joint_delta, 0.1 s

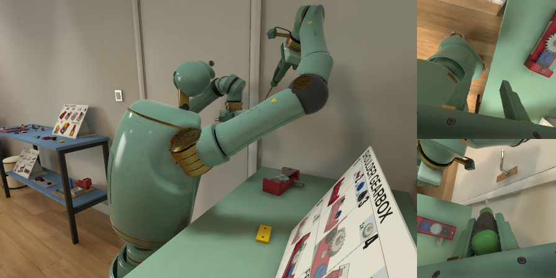R joints 138 29 -64 75 -86 113 52, 501 -64 437, 1 71 -70, 34 66 67, 30. L joints 142 13 -85 116 158 -106 -4, 353 0 189, 0 0 -100, 63 -78 0, 45. Torso joints 149. Base. Camera -3 -829 399, 28 93 -22, 96 -30 -2

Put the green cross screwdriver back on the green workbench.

R500500500499500500501491 B500500500
